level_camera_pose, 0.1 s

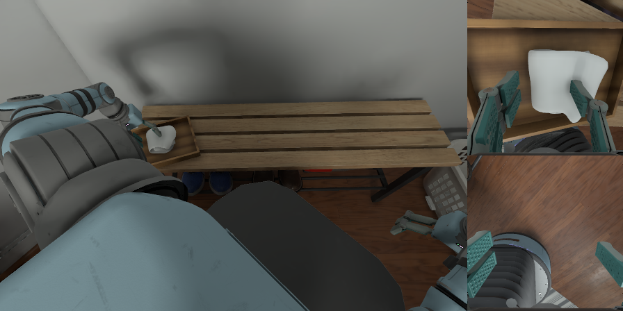R 445 588 89, 0 100 0, 72 0 -69, 120. L -309 681 473, 25 96 8, 91 -26 31, 65. Camera 1187, -1 86 50, 100 1 0
R611647272500600500572500431120 L423670368525596508591474531065

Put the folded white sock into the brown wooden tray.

L423675368524597508592475531065
